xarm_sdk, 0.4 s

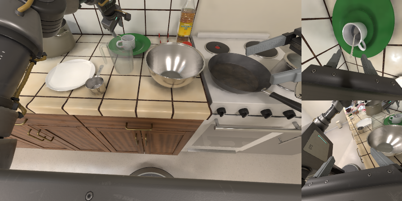R 364 -237 275, 2 90 -45, 99 -9 -13, 110. L 834 218 126, 57 3 -82, -75 43 -51, 60. Camera 124 3 444, 59 3 -81, 4 -100 0
right.set_servo_cartesian([363.7, -236.9, 275.0, -163.3, -62.3, 70.0])
right.set_gripper_position(850)
left.set_servo_cartesian([833.8, 218.3, 126.3, -148.3, 15.7, -110.8])
left.set_gripper_position(463)

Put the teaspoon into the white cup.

right.set_servo_cartesian([363.3, -236.6, 275.2, -163.4, -62.3, 70.1])
left.set_servo_cartesian([807.9, 233.2, 206.9, -148.5, 15.6, -110.9])
